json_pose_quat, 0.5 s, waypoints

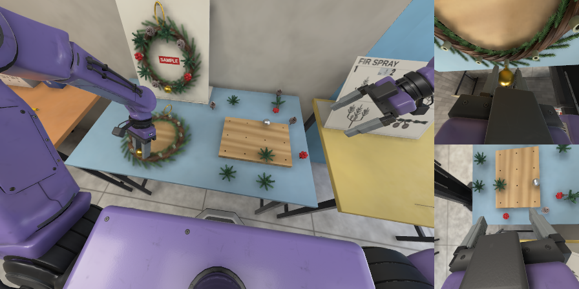R 458 -330 235, -7 57 -82, 99 11 0, 94. L 343 336 70, -43 20 -88, -42 -91 0, 34. Base. Camera 117 9 570, 51 7 -86, 13 -99 0
{"right": {"position": [0.458, -0.330, 0.235], "rotation": [0.225, -0.636, -0.710, -0.200], "gripper": 0.094}, "left": {"position": [0.343, 0.336, 0.070], "rotation": [0.053, -0.946, 0.209, 0.241], "gripper": 0.034}, "base": [0.000, 0.000, 0.000]}

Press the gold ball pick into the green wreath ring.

{"right": {"position": [0.459, -0.330, 0.235]}, "left": {"position": [0.343, 0.336, 0.068], "rotation": [0.056, -0.946, 0.208, 0.241], "gripper": 0.027}}
